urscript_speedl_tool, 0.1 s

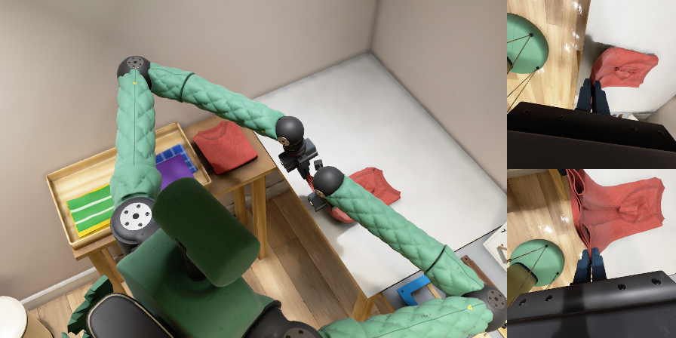R 177 1428 866, 8 96 26, 87 -19 45, 4. L 115 1429 980, 26 96 -8, 87 -20 46, 5. Base. Camera 1620, -3 82 57, 100 4 0

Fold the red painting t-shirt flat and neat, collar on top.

speedl(in_tool([0.010, 0.076, -0.033, 0.41, -0.02, 0.09]), a=5) # right
rq_move(250) # right
speedl(in_tool([-0.011, 0.074, -0.034, 0.41, -0.01, -0.07]), a=5) # left
rq_move(250) # left
set_base([0.000, 0.000, 0.00])
